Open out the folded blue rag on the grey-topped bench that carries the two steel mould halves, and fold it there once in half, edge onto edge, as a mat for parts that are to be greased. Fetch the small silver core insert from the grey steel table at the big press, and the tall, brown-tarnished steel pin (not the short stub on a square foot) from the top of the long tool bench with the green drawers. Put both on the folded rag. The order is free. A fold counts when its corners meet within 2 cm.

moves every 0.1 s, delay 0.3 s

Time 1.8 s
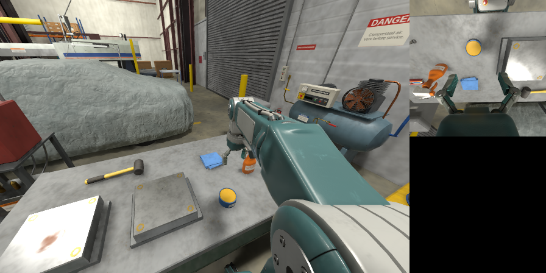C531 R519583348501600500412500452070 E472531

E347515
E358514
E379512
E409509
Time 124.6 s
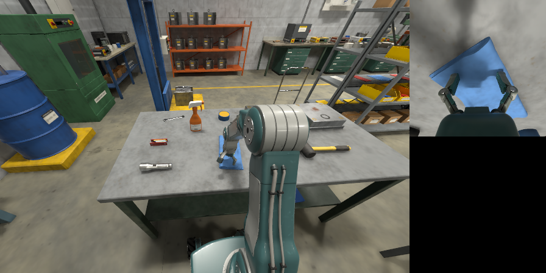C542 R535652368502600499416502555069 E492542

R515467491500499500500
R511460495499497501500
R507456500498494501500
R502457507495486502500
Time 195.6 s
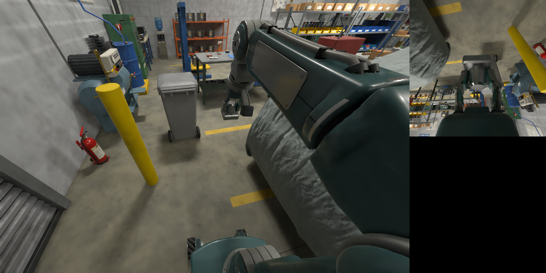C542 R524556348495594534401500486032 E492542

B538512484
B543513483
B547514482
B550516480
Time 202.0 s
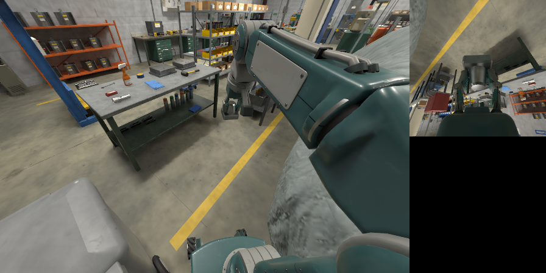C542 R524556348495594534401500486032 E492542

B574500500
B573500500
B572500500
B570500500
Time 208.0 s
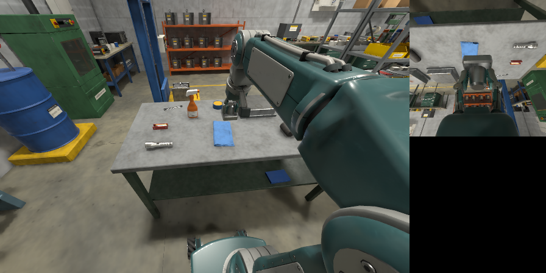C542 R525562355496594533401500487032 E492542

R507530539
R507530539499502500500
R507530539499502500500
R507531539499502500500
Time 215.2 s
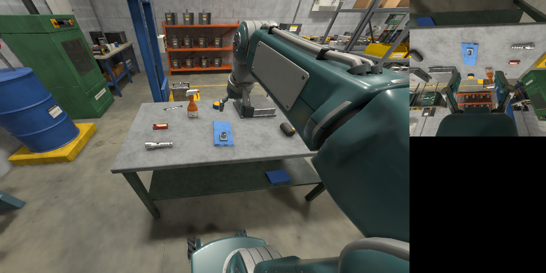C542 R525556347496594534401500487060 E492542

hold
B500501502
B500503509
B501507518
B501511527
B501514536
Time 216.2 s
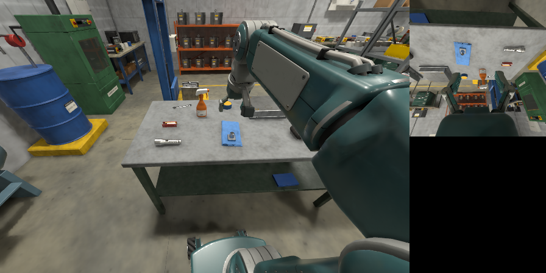C542 R524556347495594534401500486060 E492542

B500527572
B501528576
B501530580
B500530581
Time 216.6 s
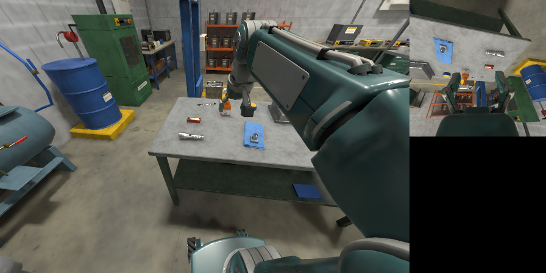C542 R524556347495594534401500486060 E492542

R500498499 B500531583
B501531582
B501531581
B500530579
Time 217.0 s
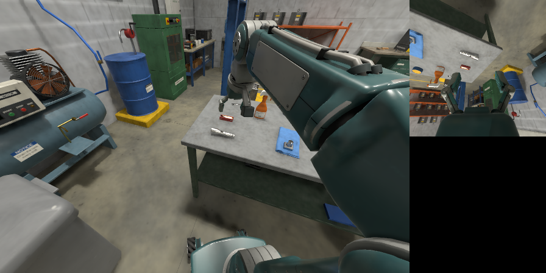C542 R524556347496594534401500486060 E492542

B500528576
B501526571
B501524564
B501522558
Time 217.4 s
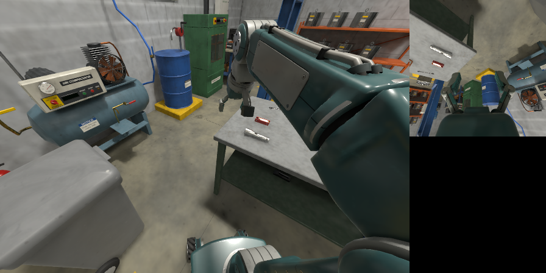C542 R525556347496594534401500486060 E492542

B501519551
B501516543
B500513535
B500509526
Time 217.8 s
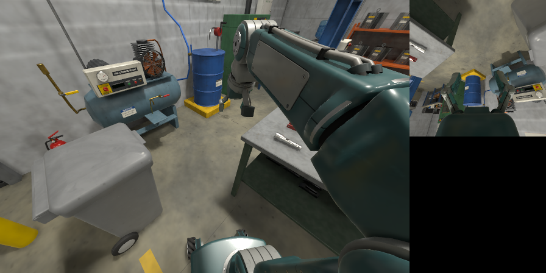C542 R525556347496594534401500486060 E492542

B501506516
hold
hold
hold
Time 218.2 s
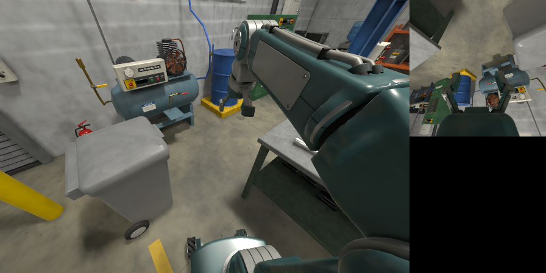C542 R525556347496594534401500486060 E492542

hold
hold
hold
B504500500
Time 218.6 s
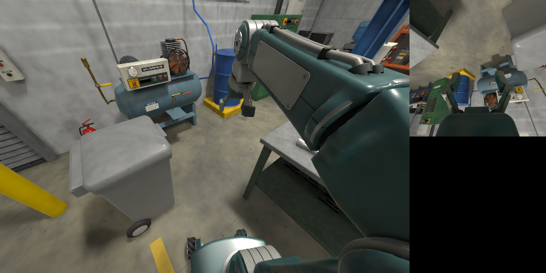C542 R525556347495594534401500486060 E492542

B515501501
B531502502
B545502503
B553503504
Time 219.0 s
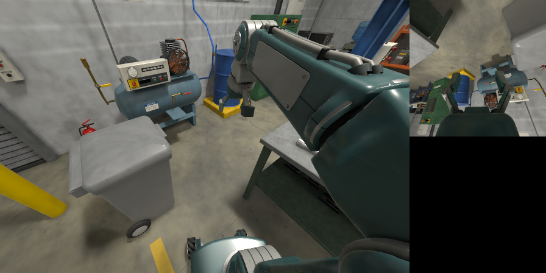C542 R525556347495594534401500486060 E492542

B555503504
B549503503
B538502502
B523501501
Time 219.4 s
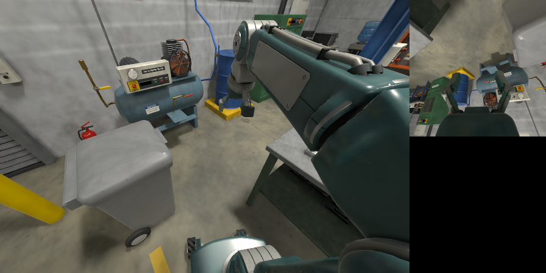C542 R524556347495594534401500486060 E492542

hold
R502498498 B503500500
B507500500
B515500500
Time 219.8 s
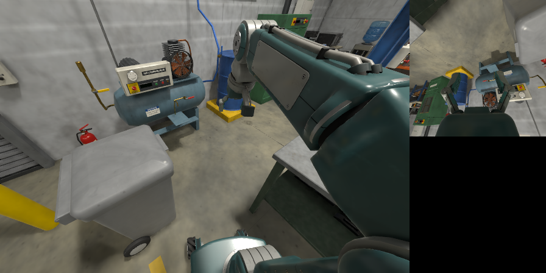C542 R525556347496594534401500486060 E492542

B521500500
B526500501
B531500501
B536500500
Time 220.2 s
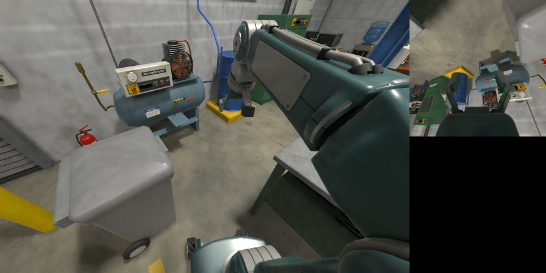C542 R525556347495594534401500486060 E492542

B540500500
B545500500
B549501501
B553501501
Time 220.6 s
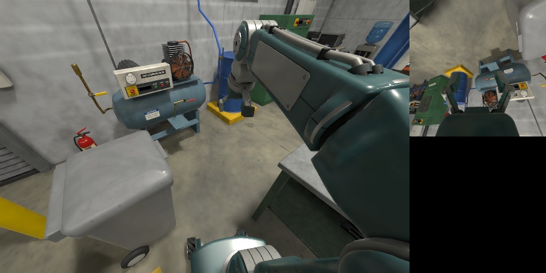C542 R525556347495594534401500486060 E492542

B557500500
B560500500
B564500501
B566500501
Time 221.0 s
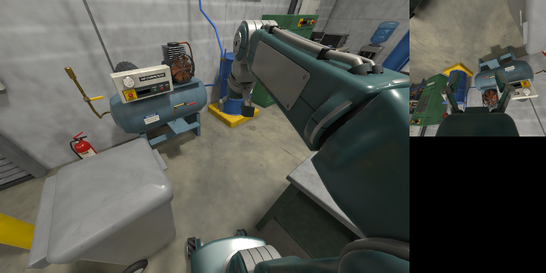C542 R525556347495594534401500486060 E492542

B569500501
B571501500
B573501500
B574501501
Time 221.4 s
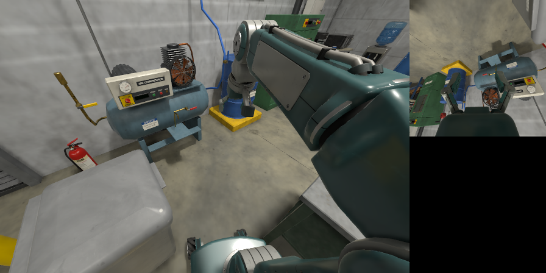C542 R525556347495594534401500486060 E492542

B575500501
B575500501
B575500501
B575501501
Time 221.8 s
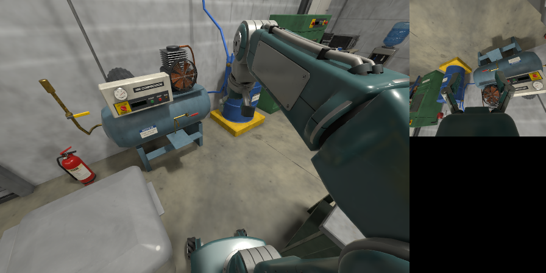C542 R525556347495594534401500486060 E492542

B575501500
B574500500
B572500501
B570500501
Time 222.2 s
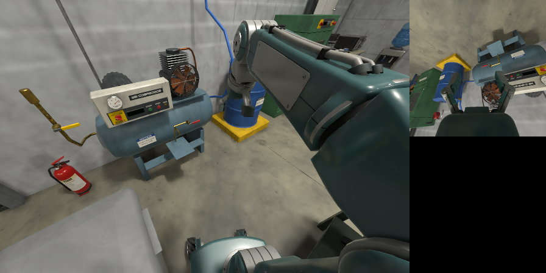C542 R525556347495594534401500486060 E492542

B568501501
B566501500
B563500500
B560500501
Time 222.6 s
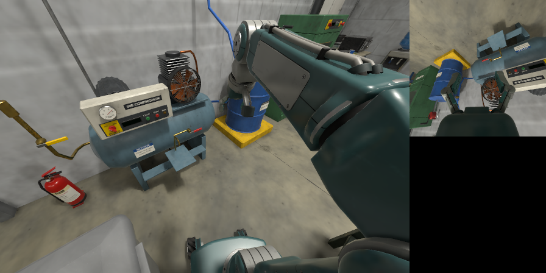C542 R525556347495594534401500486060 E492542

B556500501
B552501500
B548501500
B544500501
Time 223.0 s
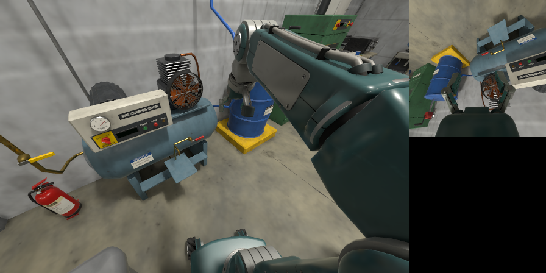C542 R525556347495594534401500486060 E492542

B540500501
B535500500
B529500500
B524500500
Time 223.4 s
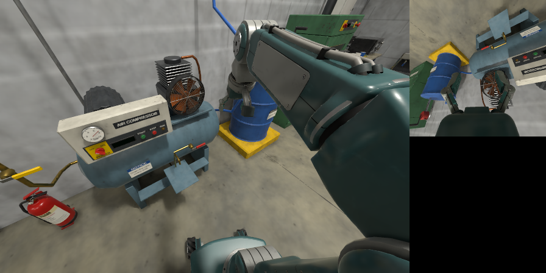C542 R525556347495594534401500486060 E492542

B519500500
B514500500
B508500500
hold
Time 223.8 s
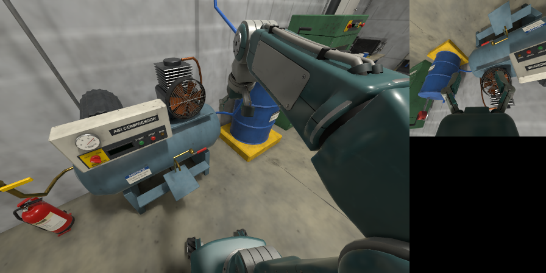C542 R525556347495594534401500486060 E492542

hold
hold
B503499497
B510495490
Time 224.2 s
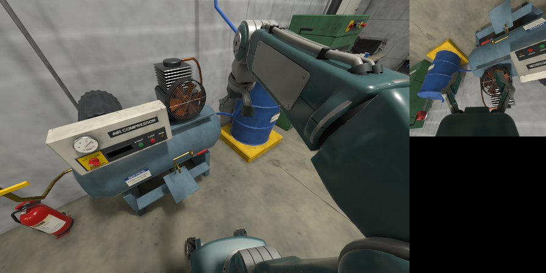C542 R525556347495594534401500486060 E492542

B520489481
B529483472
B537477463
B544473455
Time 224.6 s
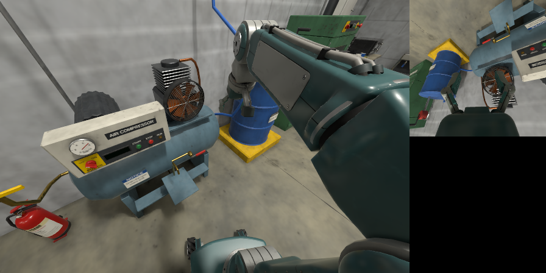C542 R525556347496594534401500486060 E492542

B550470448
B554467444
B557465442
B558464440
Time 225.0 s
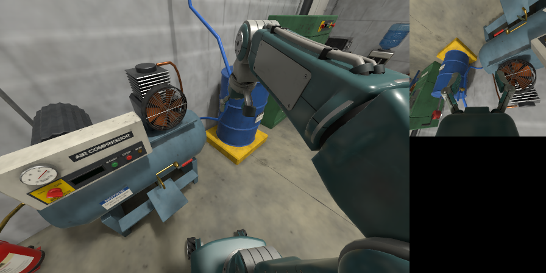C542 R526556347495594534401500486060 E492542

B557465440
B555466442
B551469446
B546472452
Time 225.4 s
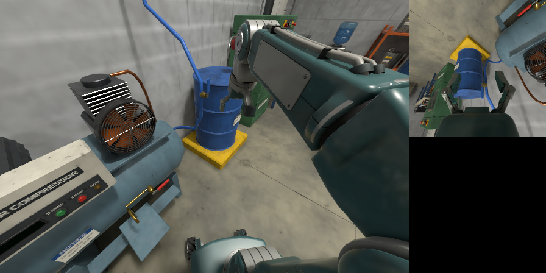C542 R525556347495594534401500486060 E492542

B539476459
B532481467
B524487476
B514493486
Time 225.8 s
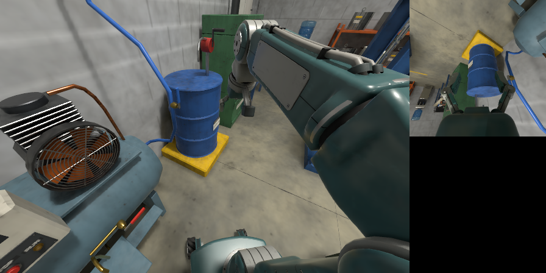C542 R525556347495594534401500486060 E492542

B506497494
B505498494
B512496488
B522493480
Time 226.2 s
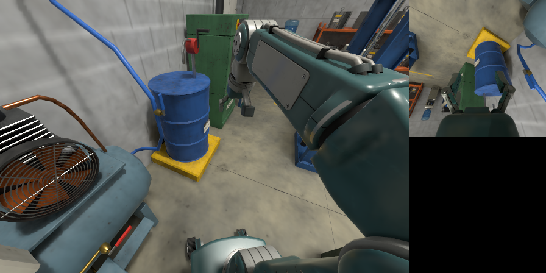C542 R524556347495594534401500486060 E492542

B530489472
B537487464
B544484457
B550482451
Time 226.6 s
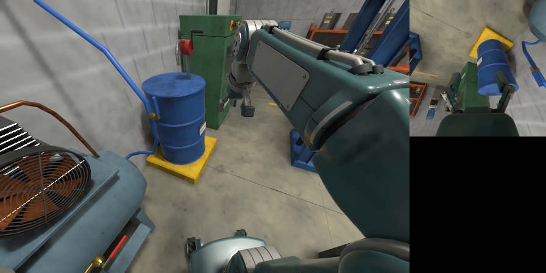C542 R525556347496594534401500486060 E492542

B555480446
B559479441
B563477438
B565476436
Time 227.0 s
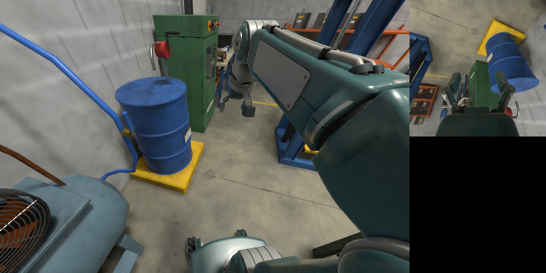C542 R525556347495594534401500486060 E492542

B567475434
B567475433
B566475434
B564476436
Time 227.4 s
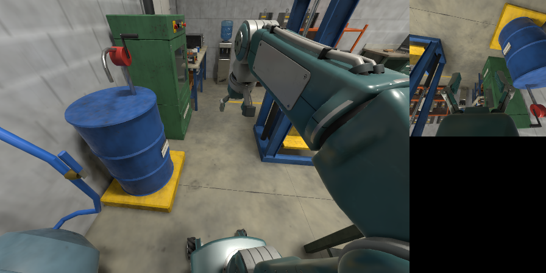C542 R525556347495594534401500486060 E492542

B562477439
B559479442
B554481446
B548483452
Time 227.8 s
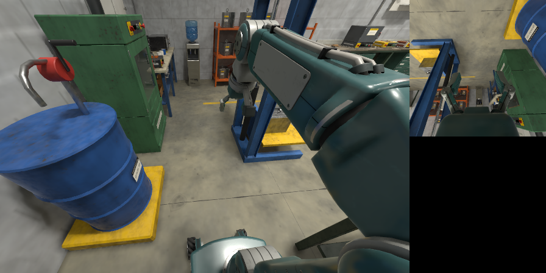C542 R525556347495594534401500486060 E492542

B542485458
B535488465
B528491472
B520494480
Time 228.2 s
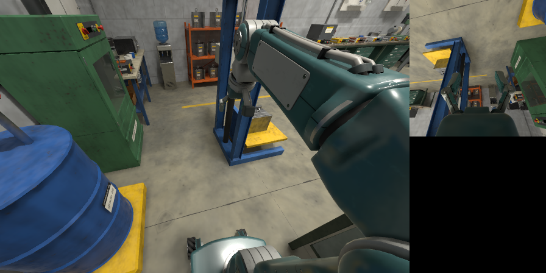C542 R525556347495594534401500486060 E492542

B512496488
hold
hold
hold
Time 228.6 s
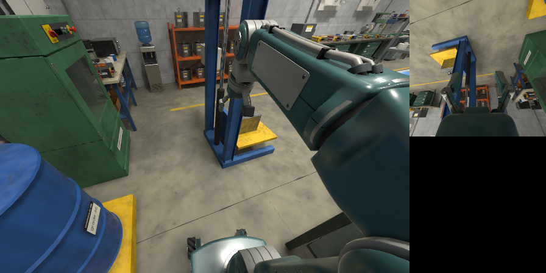C542 R525556347495594534401500486060 E492542

hold
hold
hold
B501500499
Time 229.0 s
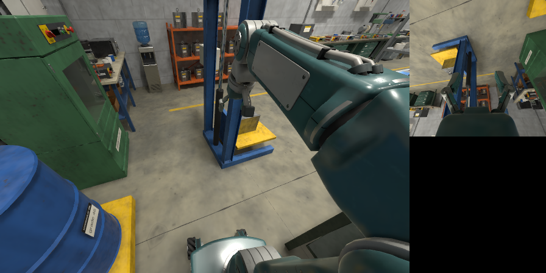C542 R525556347495594534401500486060 E492542

B503502495
B508504487
B513507478
B519509470
B523511462
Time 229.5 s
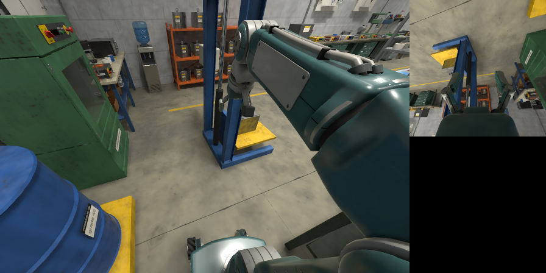C542 R525556347495594534401500486060 E492542

B528513454
B532515447
B537516441
B540517435
